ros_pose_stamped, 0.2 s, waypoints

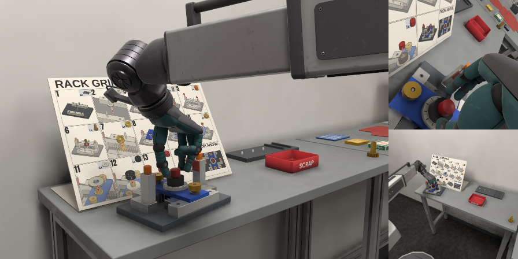R 698 23 87, 0 0 -100, 6 -100 0, 36, tips 15 22 122, 23 73 123, 6 73 123, -8 31 79, -18 32 71. Camera 166 489 280, 71 -69 -16, -70 -71 -1
pose: {position: {x: 0.6977, y: 0.0234, z: 0.0873}, orientation: {x: -1.000, y: -0.029, z: 0.001, w: 0.000}}
gripper: {position: 0.0357}
thumb: {thumb_x: 0.0149, thumb_y: 0.0222, thumb_z: 0.1224}
index: {index_x: 0.0233, index_y: 0.0730, index_z: 0.1230}
middle: {middle_x: 0.0062, middle_y: 0.0727, middle_z: 0.1230}
ring: {ring_x: -0.0083, ring_y: 0.0313, ring_z: 0.0786}
little: {little_x: -0.0182, little_y: 0.0321, little_z: 0.0709}

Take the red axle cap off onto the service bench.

pose: {position: {x: 0.6974, y: 0.0229, z: 0.0852}, orientation: {x: -1.000, y: -0.030, z: 0.001, w: 0.001}}
gripper: {position: 0.0359}
thumb: {thumb_x: 0.0148, thumb_y: 0.0222, thumb_z: 0.1224}
index: {index_x: 0.0233, index_y: 0.0732, index_z: 0.1230}
middle: {middle_x: 0.0062, middle_y: 0.0729, middle_z: 0.1230}
ring: {ring_x: -0.0084, ring_y: 0.0311, ring_z: 0.0783}
little: {little_x: -0.0176, little_y: 0.0323, little_z: 0.0710}
